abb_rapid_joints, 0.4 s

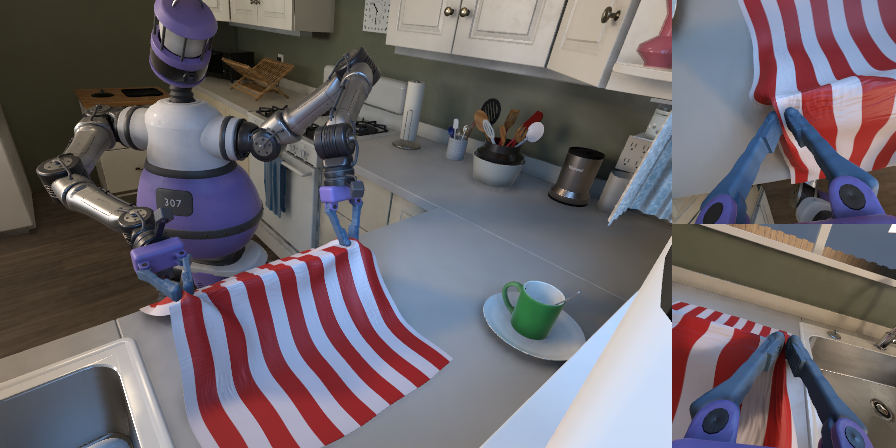R joints 81 -16 -87 49 0 -18 -99, 647 290 1053, 67 74 -8, 74 -67 0, 2. L joints 4 132 -16 110 110 -57 58, 413 548 1051, 27 25 -93, 70 -71 1, 4. Torso joints 189. Camera 1100 587 1471, -87 -9 -49, -14 99 7
T_ROB_R: MoveAbsJ [81.1,-16.3,-86.9,49.4,0.1,-17.7,-99.1], vmax, fine, tool0;
T_ROB_R: g_MoveTo 2.4;
T_ROB_L: MoveAbsJ [4.3,132.4,-15.6,110.0,110.1,-56.5,58.5], vmax, fine, tool0;
T_ROB_L: g_MoveTo 3.8;
Set_torso [189.3];

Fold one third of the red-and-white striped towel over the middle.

T_ROB_R: MoveAbsJ [75.7,-20.8,-64.9,44.5,-28.9,-11.9,-94.4], vmax, fine, tool0;
T_ROB_R: g_MoveTo 3.7;
T_ROB_L: MoveAbsJ [13.4,132.1,-11.4,109.5,99.8,-62.5,61.8], vmax, fine, tool0;
T_ROB_L: g_MoveTo 0.0;
Set_torso [188.3];
